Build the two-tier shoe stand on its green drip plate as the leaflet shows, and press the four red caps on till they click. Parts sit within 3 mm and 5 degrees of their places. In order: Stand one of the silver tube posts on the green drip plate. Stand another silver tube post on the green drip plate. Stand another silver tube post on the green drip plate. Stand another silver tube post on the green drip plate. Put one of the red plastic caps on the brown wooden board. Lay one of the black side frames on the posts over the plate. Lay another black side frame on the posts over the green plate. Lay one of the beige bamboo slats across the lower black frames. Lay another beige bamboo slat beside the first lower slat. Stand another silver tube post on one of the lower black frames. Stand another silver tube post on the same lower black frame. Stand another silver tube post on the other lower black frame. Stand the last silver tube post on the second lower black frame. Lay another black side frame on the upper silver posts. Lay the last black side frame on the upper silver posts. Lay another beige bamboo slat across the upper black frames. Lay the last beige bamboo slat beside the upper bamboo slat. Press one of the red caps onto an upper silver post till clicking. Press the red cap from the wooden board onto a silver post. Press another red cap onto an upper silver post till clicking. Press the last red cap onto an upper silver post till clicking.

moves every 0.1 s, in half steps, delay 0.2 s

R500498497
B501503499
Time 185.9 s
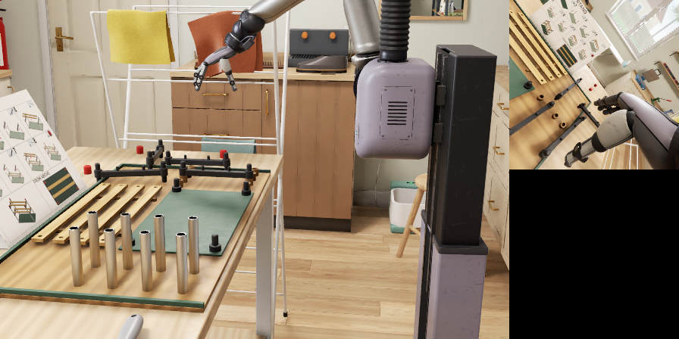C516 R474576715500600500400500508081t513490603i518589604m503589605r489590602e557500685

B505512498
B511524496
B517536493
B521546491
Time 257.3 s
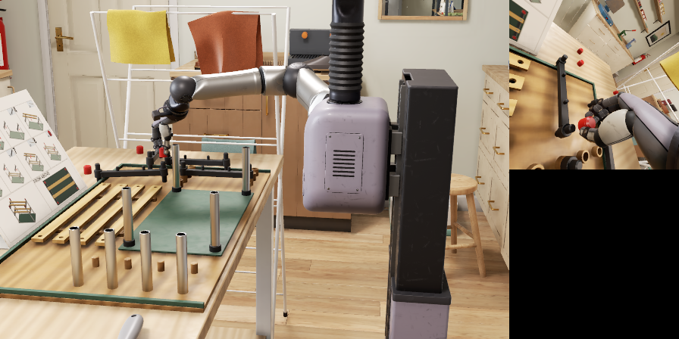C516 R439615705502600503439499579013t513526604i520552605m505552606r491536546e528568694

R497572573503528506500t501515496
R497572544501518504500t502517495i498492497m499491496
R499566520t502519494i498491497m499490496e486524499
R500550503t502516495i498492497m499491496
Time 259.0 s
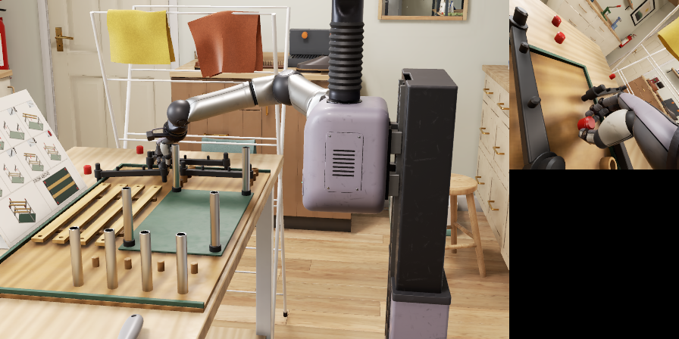C516 R438632721498600504457495590020t512523605i521555605m505555606r491536546e523572693

R451446455497536500500r501499505
R444460451497540500500i499500500r501499504
R442476448496542498500r500499503
R440484446497542500500r500499502
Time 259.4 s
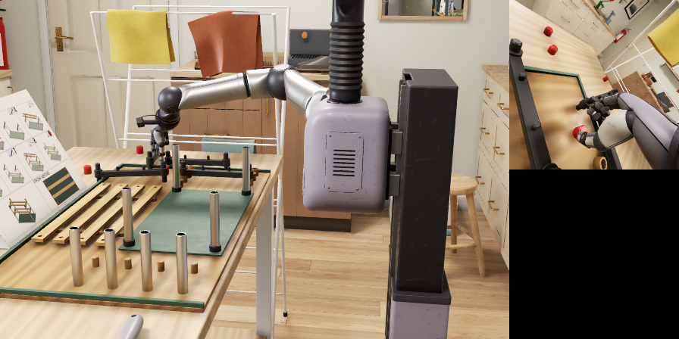C516 R433622717499600504467496594031t512518605i521561605m505561605r491535552e517568690

R442494445497544500500
R444500448497542500500r500500501
R458514457497532500500
R472524469497522500500
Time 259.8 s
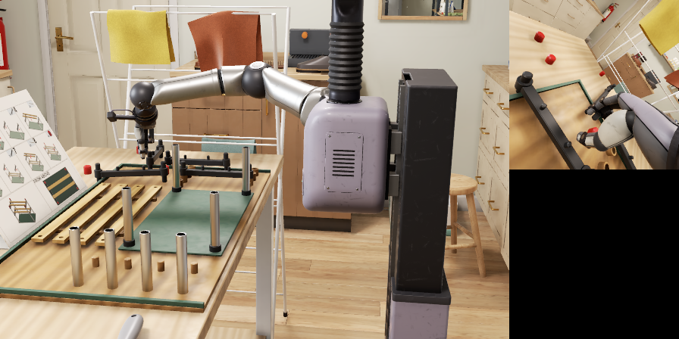C516 R423619708500600502491498600031t512518605i520561605m505561605r492534555e501566680

R488522484500512500500
R496512493
hold
hold
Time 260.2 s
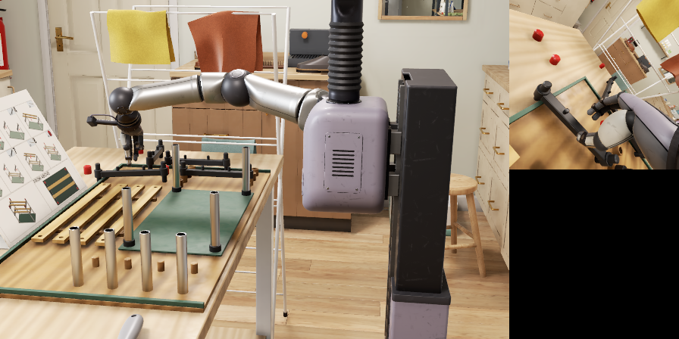C516 R417623702500600500507500600031t512518605i520561605m505561605r492534555e491570670

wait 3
R501498499
R501500499
R503512500
R503526500499500501500
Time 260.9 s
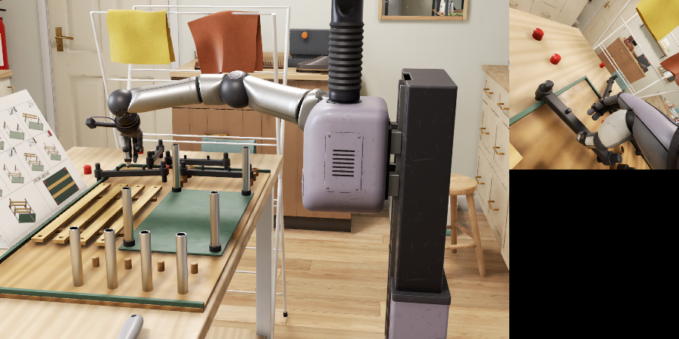C516 R417623702500600501508499600031t512518605i520561605m505561605r492534555e490570670

R503536500
R501536501e501526504
R501524499e500520503
R501512499
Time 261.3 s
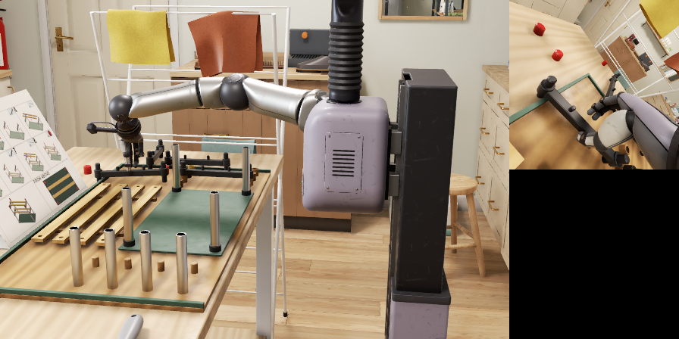C516 R417628703500600500508500600031t512518605i520561605m505561605r492534555e490571670

hold
hold
hold
hold
hold
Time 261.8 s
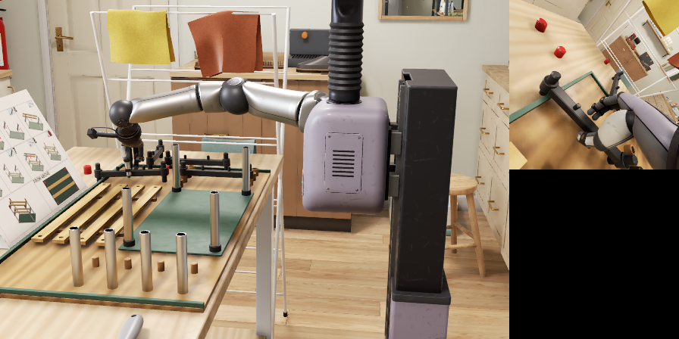C516 R417631703500600500508500600031t512518605i520561605m505561605r492534555e490574670

R503496497
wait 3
Rt500505500i500496500m500496500
Rt500506500i500495500m500495500
Rt500506500i500495500m500495500
Rt500505500i500494500m500495500
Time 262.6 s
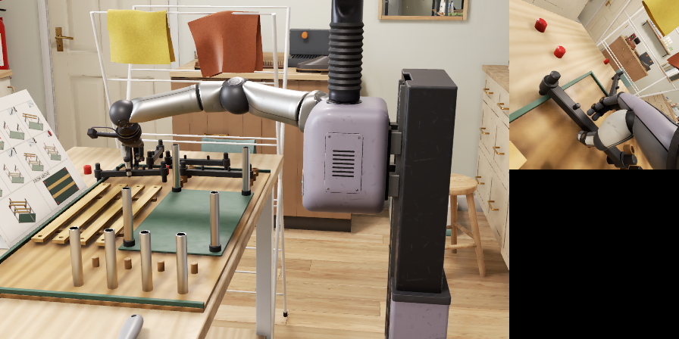C516 R417630703500600500508500600027t512520605i520559605m505559605r492534555e490574670

Rt500504500i500495500m500495500
Rt500505500i500494500m500495500
Rt500505500i500494500m500495500
Rt500500499i500499500m500495500
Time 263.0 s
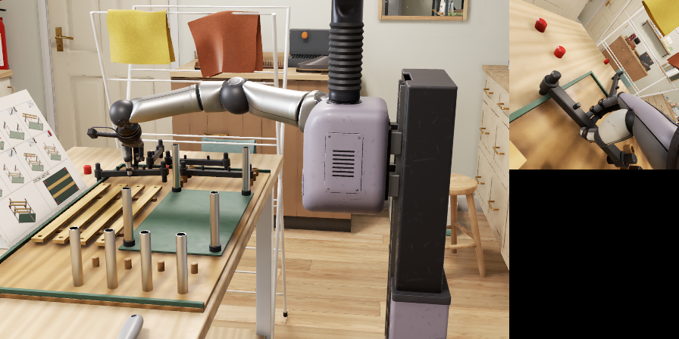C516 R417630703500600500508500600015t512526605i520552606m505553605r492534555e490574670

Rt501506498i500497499m500499499
Rt501511497i499496498m500498498r500500498
R503494497t501514496i499494498m500497498
R503474497500498500500m500496498r500500497
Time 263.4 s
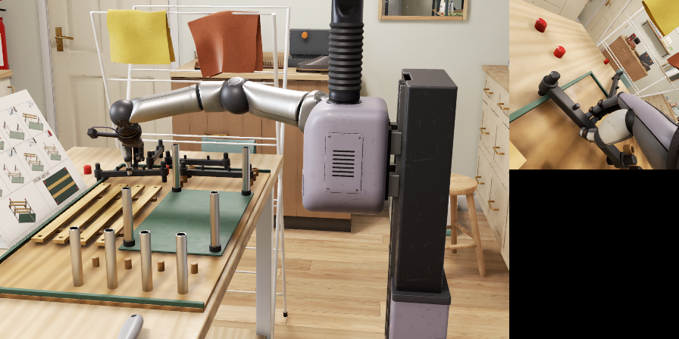C516 R417630703500600500508500600013t513525605i520551606m505551606r492534555e490574670

R506448497500496500500i499493498m500495498
R513426494500484500500r500500498
R522418488500472500500r500500498
R528426483500460500500
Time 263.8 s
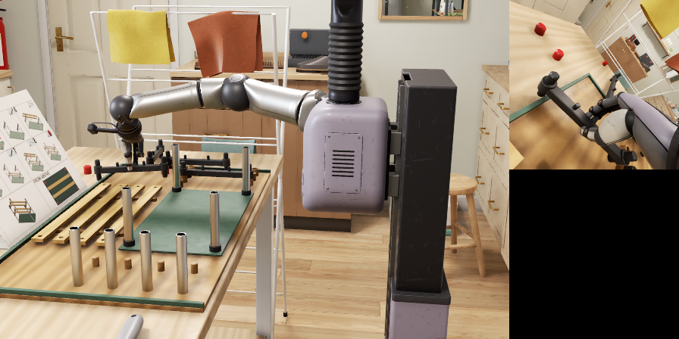C516 R417626703500600500506500600012t512527604i520551606m506552605r492534552e491572671

R531438483499456501500r500500498
R532450482499452501500e568476551
R531458480497452500500t502511497r500501498e567488547
R532466479500452500500
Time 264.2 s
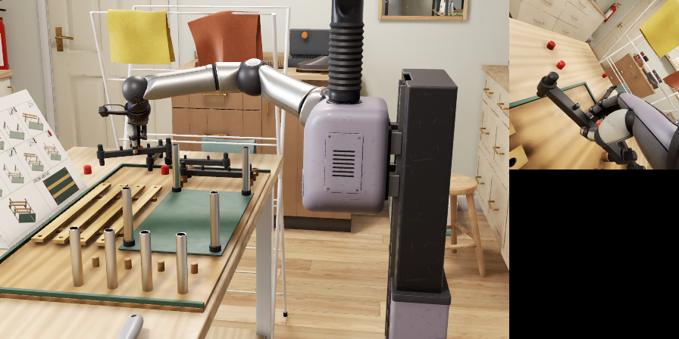C516 R421614701500600500484500599011t512527604i520551606m506552605r492534550e500564678

R532472479500452500500
R533476480500452500500r500501499
R532476482497452500500
R532476482497450500500
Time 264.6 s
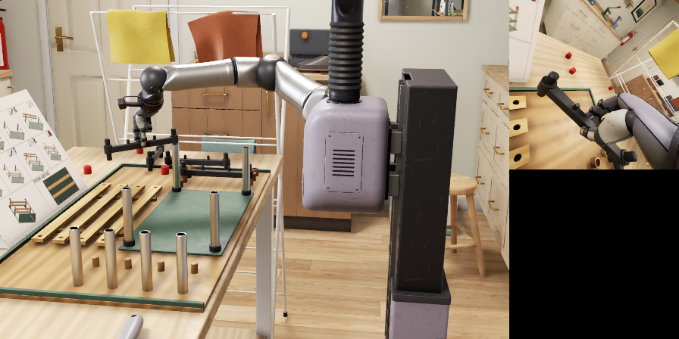C516 R427609697500600499457500590012t513527605i520551606m506552605r492535548e512562686

R532478482497450500500
R532478482500452500500
R531478480500452500500
R531478480500452500500
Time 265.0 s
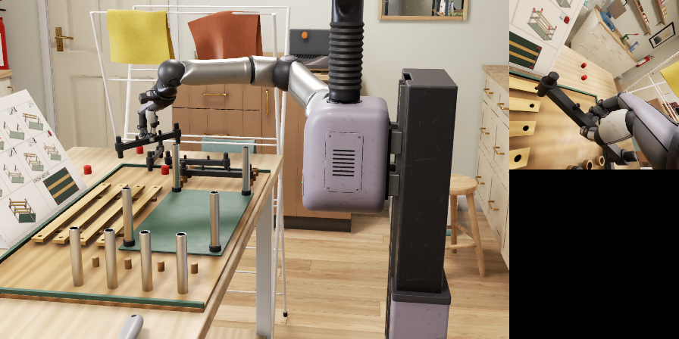C516 R432605695500600498433501574012t513527605i520551606m506551605r492536548e522563691

R532478479497452500500
R533480480497452500500
R532480482497452500500
R531480480500450500500
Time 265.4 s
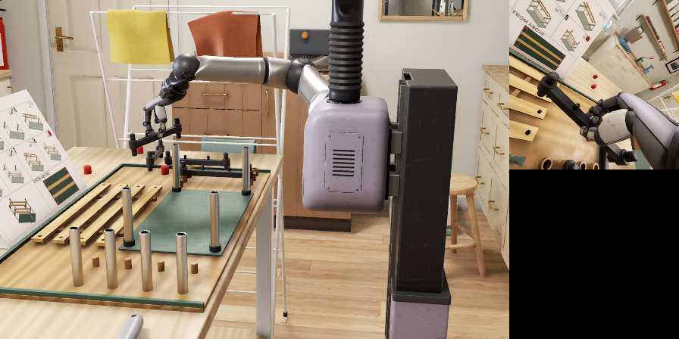C516 R437602692500600498415502553012t513527605i520551606m506551605r492536548e530565694

R531482480500450500500
R531484480500450500500
R532484482497452500500
R531484480497452500500
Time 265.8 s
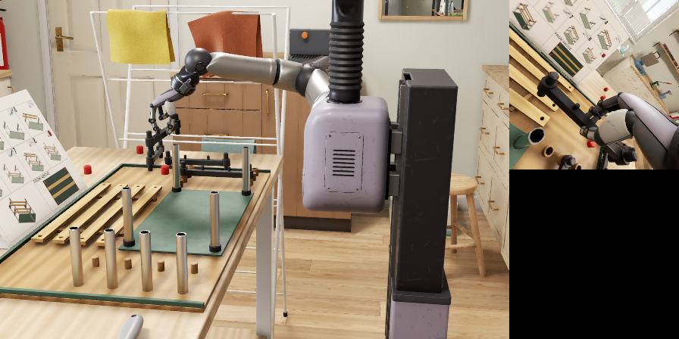C516 R442599689501600498403502526012t513527605i520551606m506551605r492536548e537568696

R531486480497452500500
R531486480500452500500
R531488480500452500500
R532488482500452500500
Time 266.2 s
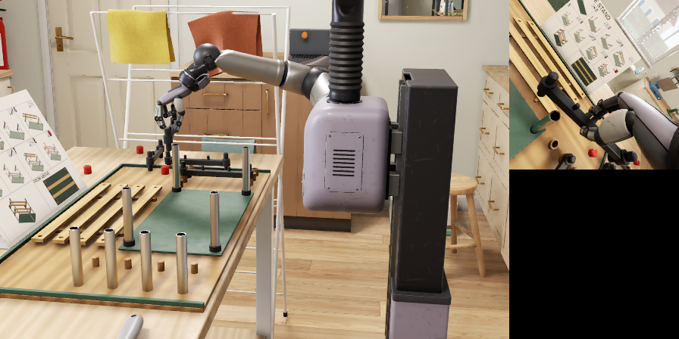C516 R448597686502600497400502498012t513527605i520551606m506551605r492536548e541571696

R531490480499450499500
R532490482499450499500
R531492480497450500500
R531492480499452501500
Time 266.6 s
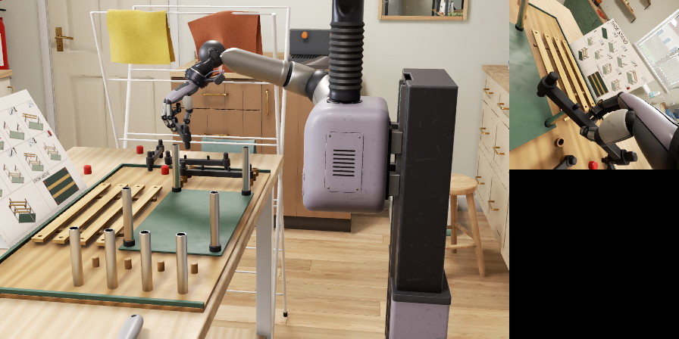C516 R453595683503600497405502470012t513527605i520551606m506551605r492536548e544573697

R531492480499452501500
R531490480500452500500
R531490480499452499500
R531492480499452499500
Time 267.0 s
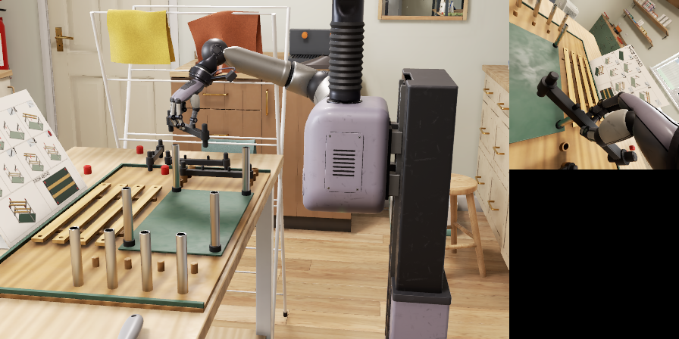C516 R458594680503600497417501444012t513527605i520551606m506551605r492536548e545573697

R531492480499452499500
R531492480500450500500t503512497r500500499
R531492480500450500500
R531492480500450500500
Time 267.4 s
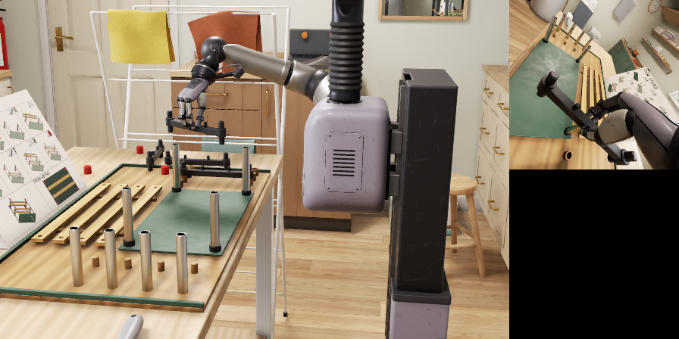C516 R463593677504600497436501423012t513527605i520551606m506551605r492536548e544573697

R531492480499452499500
R531492480499452499500
R531494480497454500500
R526508484499460499500
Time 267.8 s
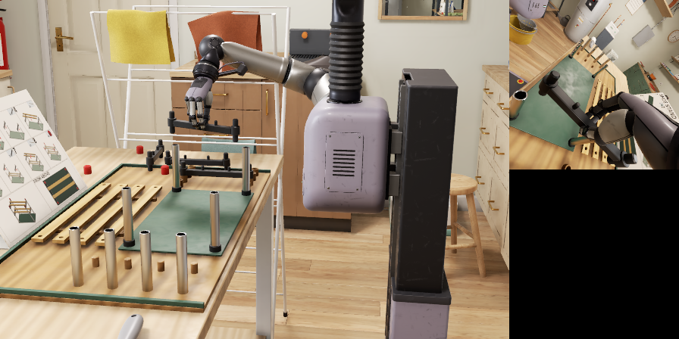C516 R468592674504600498461500408012t514527605i520551606m506551605r492536547e543572696

R520520487500468500500
R512520492
R506512495500492500500
hold
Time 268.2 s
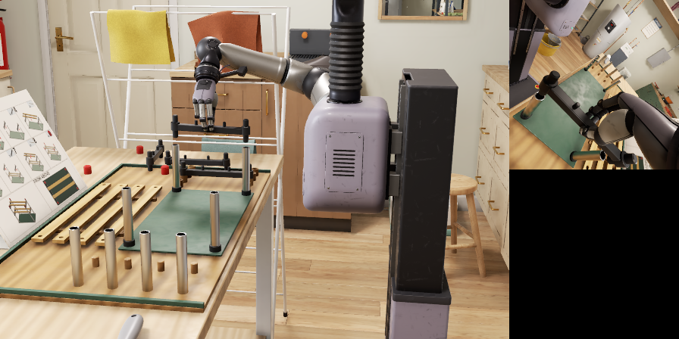C516 R473594672505600499482500402012t514527605i520551606m506551605r492536547e542571696

hold
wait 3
Rt501511496m499495498
hold
R499498499
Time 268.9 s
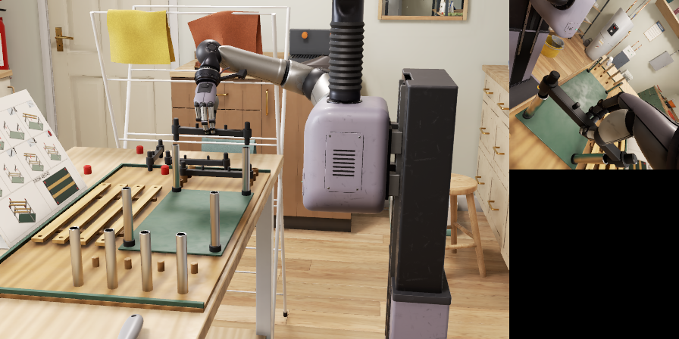C516 R473595671505600499484499401012t514527605i520551606m506551605r492536547e542572696

hold
hold
hold
R496504496496500498500
R495506494492498497500
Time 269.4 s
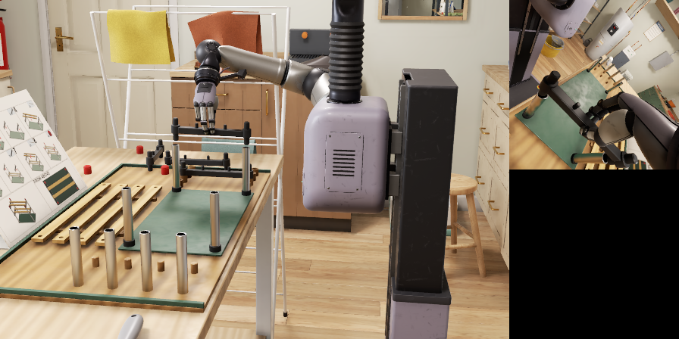C516 R473595671505600499484499401012t513527604i520551606m505551605r492536547e542571696

R495508494
R497508497
R500510497
R501512499
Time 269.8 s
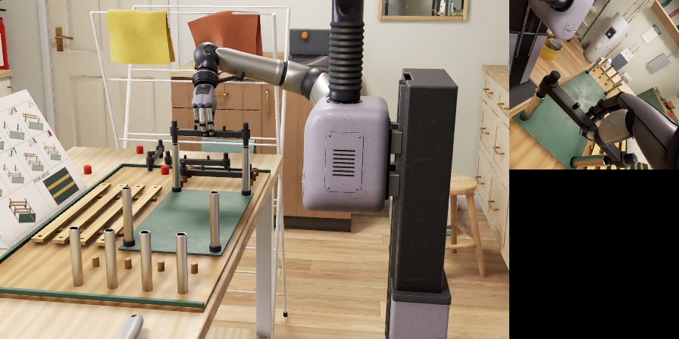C516 R472596671506600495485496401012t513527604i520551606m505551605r492536547e541571696

R500516497
R500520497
R500522497
R501522499
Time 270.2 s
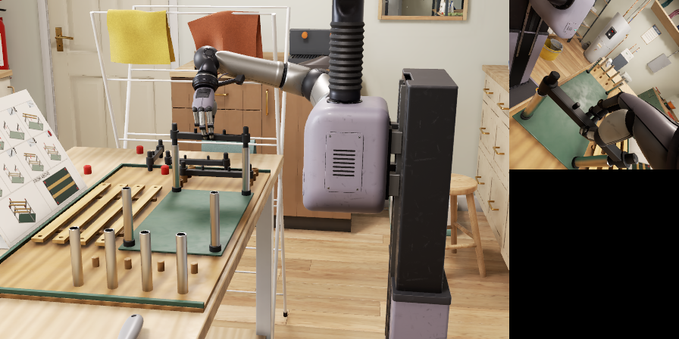C516 R472598671506600495485496401012t513527604i520551606m505551605r492536547e541572696

R501514499t500511497i499493497
hold
hold
hold
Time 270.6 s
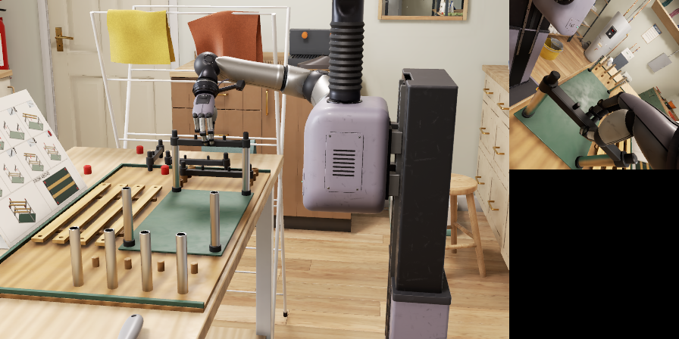C516 R472602671506600495485496401012t513527605i520551606m505551605r492536547e542573697

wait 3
Rt500506499i499497499m500498499
Rt500501500i500499500m500499500
R500496497t500499500i500502500m500502500
R499492499t500497500i500503500m500503500
R500476500t500496500i500504500m500504500
R501458507t500494500i500506500m500506500r500499502
R504454537503500503500t500496500i500505500r500499504
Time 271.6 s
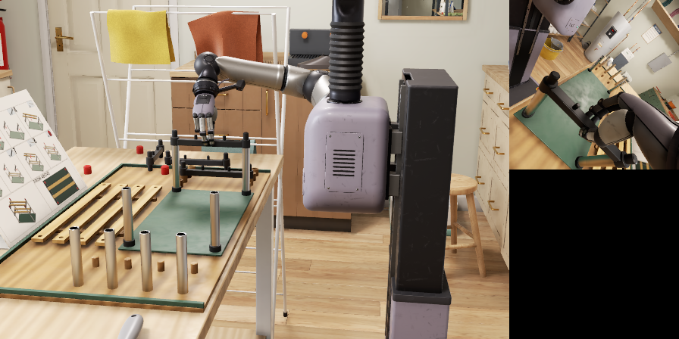C516 R472602671506600495485496401016t513524605i520553605m505553605r492536547e542573697

R505468568504502504500r500499504
R508506592505502506500r500499505
R510542597505500506500r500499505
R509576587505500506500
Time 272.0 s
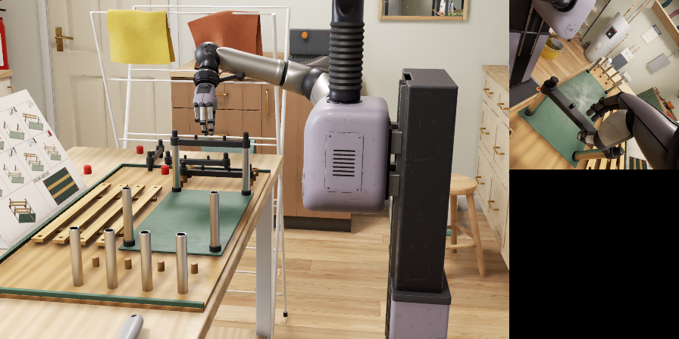C516 R473595678504600496484497401027t512519605i520559605m505559605r492535551e542572696

R506592575507500505500
R506598557r500500501
R504594540
R503580521503500503500
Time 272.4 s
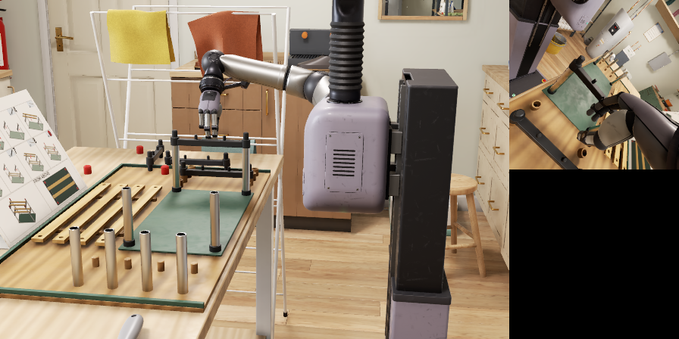C516 R474605692501600498485499401027t512519605i520559605m505559605r492534555e543574697

R501562510
R501536501
hold
R500504497
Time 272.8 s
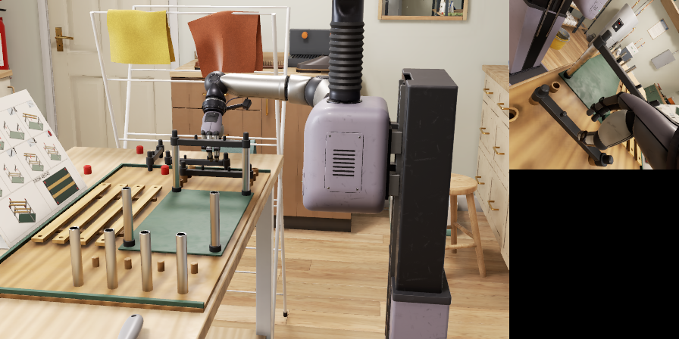C516 R474620697500600500484500401027t512519605i520559605m505559605r492534555e544577697

hold
hold
hold
hold
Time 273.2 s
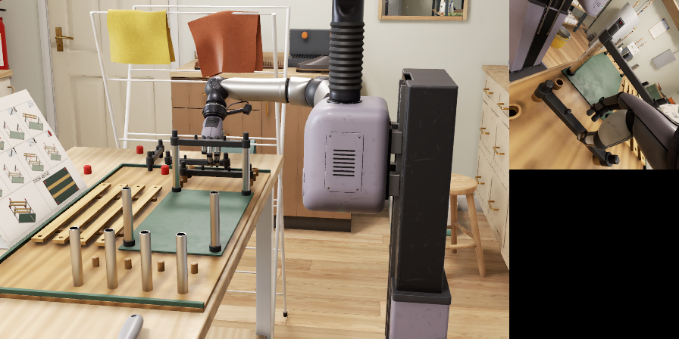C516 R474622697500600500484500401027t512519605i520559605m505559605r492534555e544577697

R500514497
R500528497
R501540499
R501540499
R501528499
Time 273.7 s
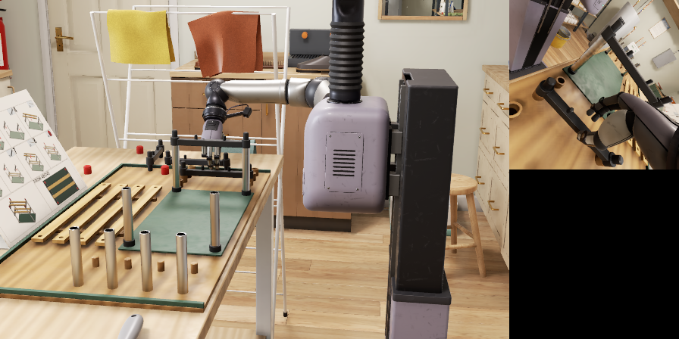C516 R474625697500600500484500401027t512519605i520559605m505559605r492534555e544577697

hold
hold
hold
Rt500506500i500495500m500496500
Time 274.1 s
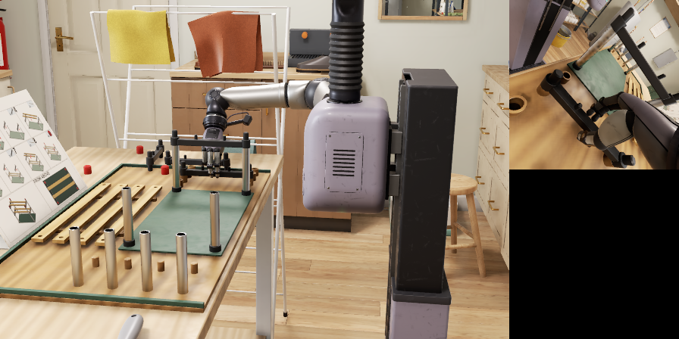C516 R474630697500600500484500401027t512519605i520559605m505559605r492534555e544578697

Rt500507500m500495500
Rt500507500i500494500m500495500
Rt500506500i500494500m500495500
Rt500506500i500494500m500495500
Rt500501500i499499500m500495500
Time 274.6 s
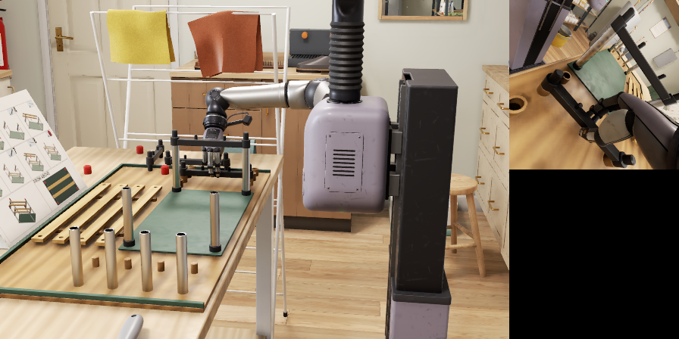C516 R475630697500600500484500401015t512526605i520553606m505554605r492534555e544578697

Rt501506498i499497499m500499499
Rt501511496i499495498m500498498r500500498
R499498499t501515495i499494498m500496497
R499494499t501513496r500500497
R500490497i499493498
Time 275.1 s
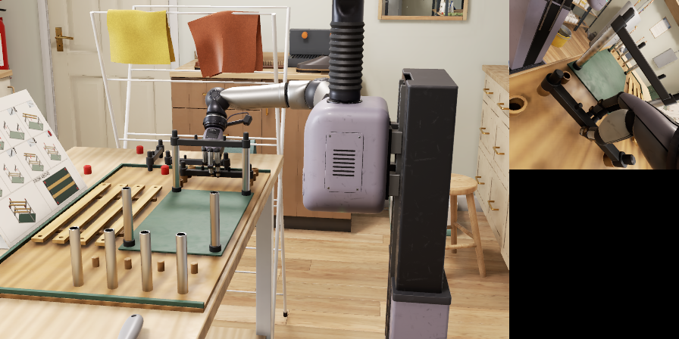C516 R475630697500600500484500401012t513527605i520552606m505552605r492534554e544578697

Rr500500498
R500494497r500500498
hold
Rr500500498
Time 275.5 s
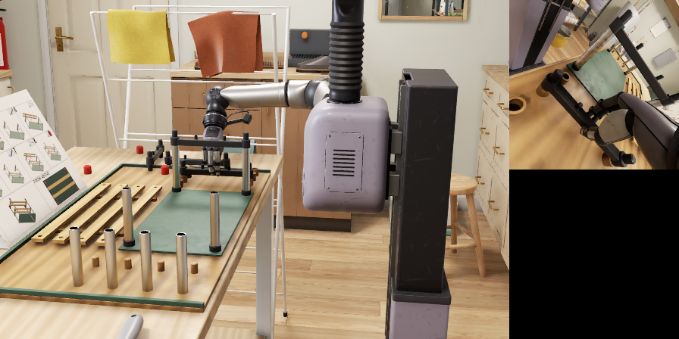C516 R474629697500600500484500401012t512528605i520552606m505552605r492534552e544578697

hold
Rr500501498
R500494497
R500484497e497484500
R500468497t501512496r500501499e497468500
R500450497e497452500
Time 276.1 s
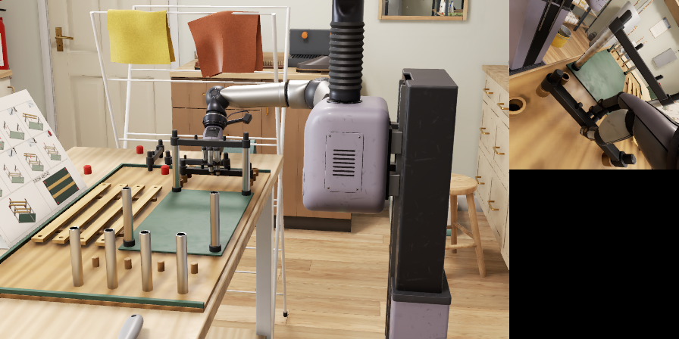C516 R474628697500600500484500401012t513528605i520552606m505552605r492535548e544578697

R500436497e497448500
R500434497e500448500
R501442499e499450501
R501448499e497450500
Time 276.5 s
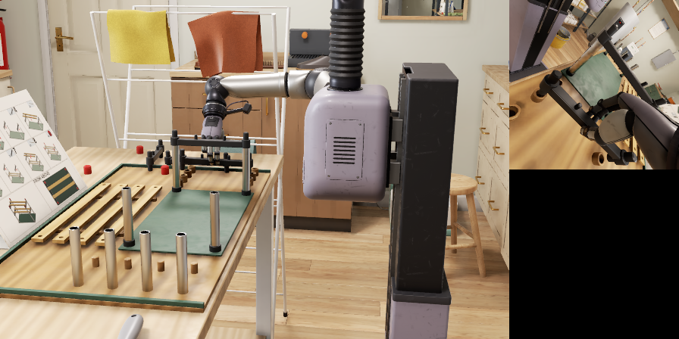C516 R474620697500600500484500401011t512528605i520552606m505552605r492535548e544571697

R501450499e497452500
R500452497e497454500
R500454497e499456501
R500456497e497456500
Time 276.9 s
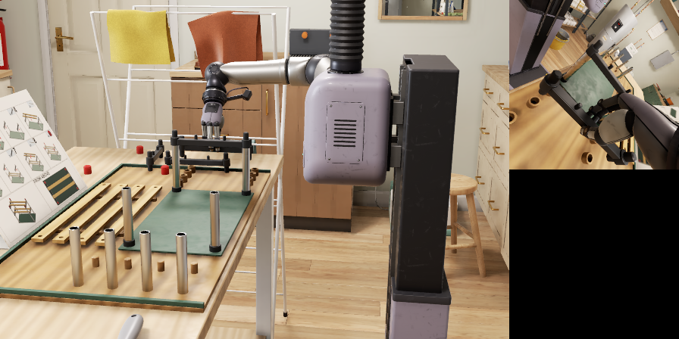C516 R474611697500600500484500401011t512528605i520552606m505552605r492536548e544563697

R500456497e497456500
R501458499e497458500
R500468497e497462503
Re497472500
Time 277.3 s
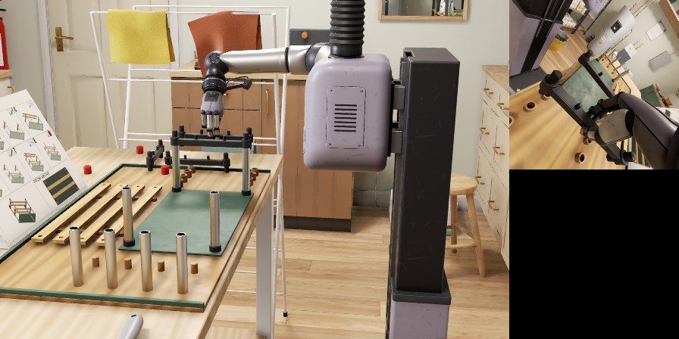C516 R474604697500600500484500401011t512528605i520552606m505552605r492536548e544555697

hold
hold
hold
hold
